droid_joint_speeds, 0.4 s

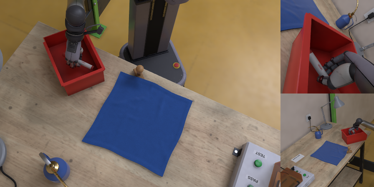R joints 128 135 79 126 -115 -91 22, 253 -485 63, -9 6 -99, 81 -57 -11, 12, tips 13 25 105, 17 50 106, 3 49 105, -11 46 103. Torso joints 755. Camera 824 -495 1054, -34 18 -92, 33 94 6

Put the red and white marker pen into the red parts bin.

[0.01, 0.11, -0.21, -0.01, -0.15, 0.18, -0.03, 1.00, 0.000, 0.000, 0.000, 0.000, 0.000, 0.000, 0.000, 0.000, 0.000, 0.000, 0.000, 0.000, 0.001]
